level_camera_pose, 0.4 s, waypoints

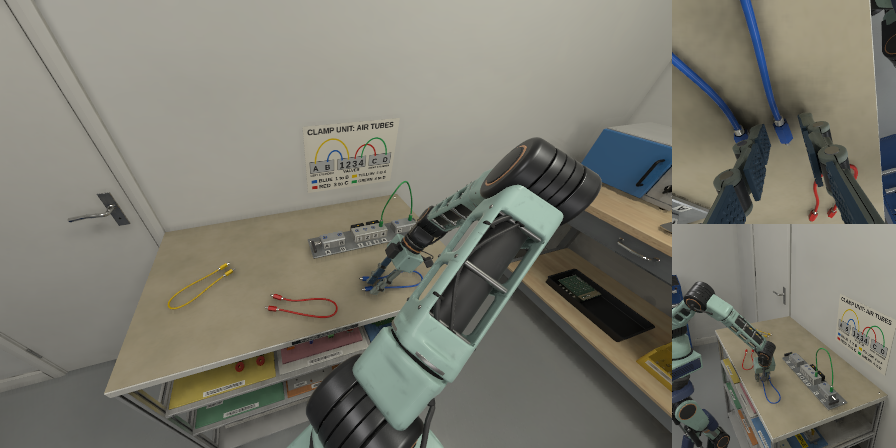R 126 652 501, -49 87 -7, 13 -1 -99, 32. Base. Head -40 39. Camera 1553, 0 63 78, 100 0 0
R531663375451587493513499401032 B500500500 E500500

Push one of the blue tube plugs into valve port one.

R530664375451587493513500401032 E503501
